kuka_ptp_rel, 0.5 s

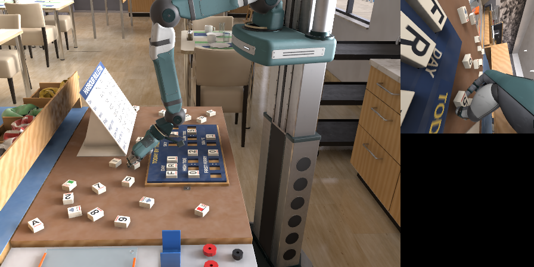R joints -1 91 99 -60 -50, 528 -5 819, 37 -45 -81, 78 63 0, 16, tips 15 25 125, 15 68 125, 7 43 67. Torso joints 916. Base. Camera 635 1239 1540, -25 -86 -44, -96 27 2

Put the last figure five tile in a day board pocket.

GRIP(31.1)
SET_thumb({thumb_x -0.1, thumb_y -9.1, thumb_z 0.1})
SET_index({index_x 0.0, index_y 9.2, index_z 0.1})
SET_middle({middle_x 0.0, middle_y -0.2, middle_z 6.2})
